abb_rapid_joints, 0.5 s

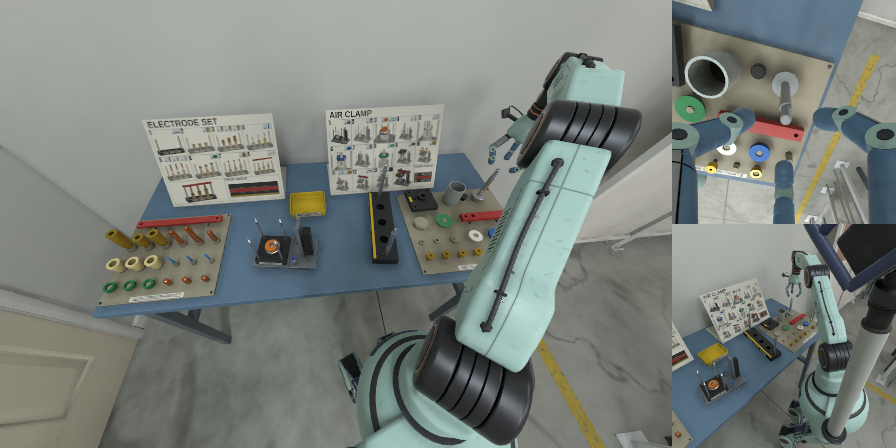R joints 58 49 46 6 81 66, 351 -554 1051, 0 0 -100, -56 -83 0, 56, tips 0 -36 147, 31 18 146, -31 18 146. Torso joints 280. Base. Head -24 54. Camera 39 180 1520, 53 -24 -81, -41 -91 0
MoveAbsJ [57.8,48.8,46.4,6.4,80.9,65.8], vmax, fine, tool0;
g_MoveTo 56.1;
Set_thumb [0.0,-36.1,146.5];
Set_index [31.5,17.9,146.4];
Set_middle [-31.0,18.0,146.2];
Set_torso [280.0];
Set_base [0.0,0.0,0.0];
Set_head [-24.0,54.3];

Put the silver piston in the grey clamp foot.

MoveAbsJ [57.5,49.4,46.5,6.4,80.2,66.2], vmax, fine, tool0;
g_MoveTo 34.7;
Set_thumb [0.0,-24.1,146.5];
Set_index [21.5,12.9,146.4];
Set_middle [-21.1,12.0,146.2];
